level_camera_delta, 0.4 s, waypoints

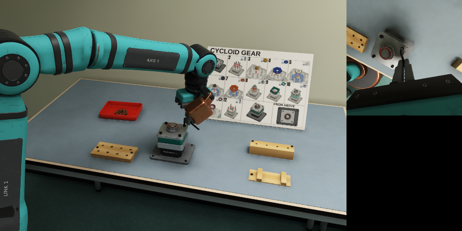R 52 612 1047, -11 99 9, 88 6 46, 4. Camera 749, 0 49 87, 100 1 0

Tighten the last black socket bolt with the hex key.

R495502498500515501496
